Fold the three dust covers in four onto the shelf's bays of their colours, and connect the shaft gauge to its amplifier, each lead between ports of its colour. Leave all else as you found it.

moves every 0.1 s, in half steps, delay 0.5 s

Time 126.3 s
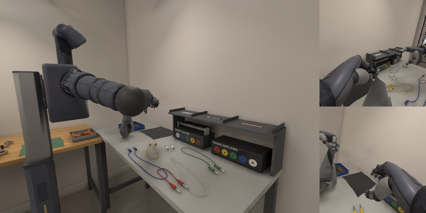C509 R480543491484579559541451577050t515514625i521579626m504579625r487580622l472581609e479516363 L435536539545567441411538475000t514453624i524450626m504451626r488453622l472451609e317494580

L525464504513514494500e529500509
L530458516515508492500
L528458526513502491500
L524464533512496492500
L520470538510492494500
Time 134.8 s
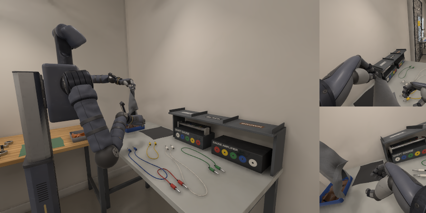C509 R455573519479550584596494527040t515519624i521574625m504574625r487575622l472577609e442577395 L445513555549575456414550490000t514453624i524450626m504451626r488453622l472451609e321491581

hold
hold
R501498499
R504492496501500507500
R509486492502500517500
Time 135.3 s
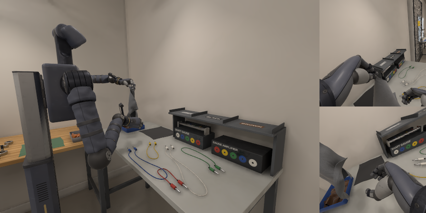C509 R452576522481547586598500521040t515519624i521574625m504574625r487575622l472577609e435580399 L445513555549575456414550490000t514453624i524450626m504451626r488453622l472451609e321491581

R512482489501502523500
R515480490501502526500
R515478492503502527500
R512474495503500527500
R513472497501502528500
R514472501502502530500
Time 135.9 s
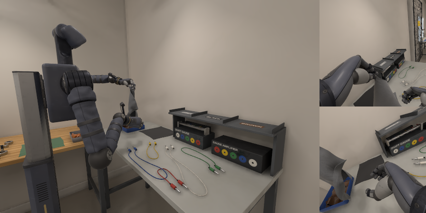C509 R453574521478545587598508521040t515519624i521574625m504574625r487575622l472577609e437579398 L445513555549575456414550490000t514453624i524450626m504451626r488453622l472451609e321491581

R512470505504502531500e526494517
R512468505502502533500e527492521
R512466505502500533500
R511466509502500533500
R507464517499500533500
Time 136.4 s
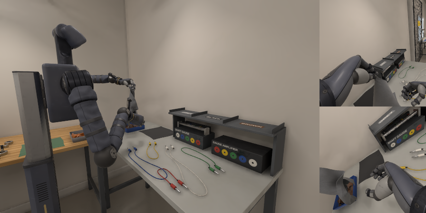C509 R456567519469536588593533519040t515519624i521574625m504574625r487575622l472577609e442578401 L445513555549575456414550490000t514453624i524450626m504451626r488453622l472451609e321491581

R503460524498498531500
R499464533498498531500
R495472537498498528500
R491484535499498520500
R488494535501500510500e515490529
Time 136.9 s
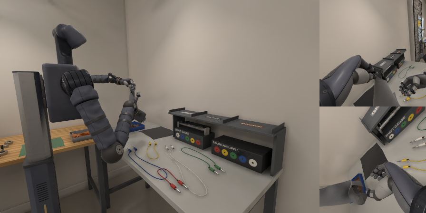C509 R459559521462525589581556519040t515519624i521574625m504574625r487575622l472577609e447577406 L445513555549575456414550490000t514453624i524450626m504451626r488453622l472451609e321491581

R485502535500500503500e523486517
R484504533e516488521
R481504533e512490519
R481506530e516488515
R490504519e514490506
